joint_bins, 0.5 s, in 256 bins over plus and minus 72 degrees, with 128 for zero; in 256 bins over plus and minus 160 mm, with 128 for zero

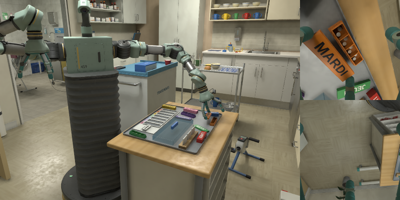R joints 104 53 -71 121 -123 143 107, 374 -253 392, 0 0 -100, 0 100 0, 142, tips 0 -82 147, 71 41 147, -71 41 147. L joints 62 88 -96 85 -124 43 47, 387 697 66, 34 28 -90, 63 64 44, 117, tips 0 66 146, 58 -34 146, -58 -34 147. Torso joints 370. Base. Camera 1453 -160 584, -88 35 -31, 37 93 0

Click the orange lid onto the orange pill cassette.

128 128 128 128 128 128 128 255 128 128 128 128 128 128 128 128 128 127 120 130 111 145 121 112 184 128 128 128 127 128 129 129 129 127 128 128 128 128
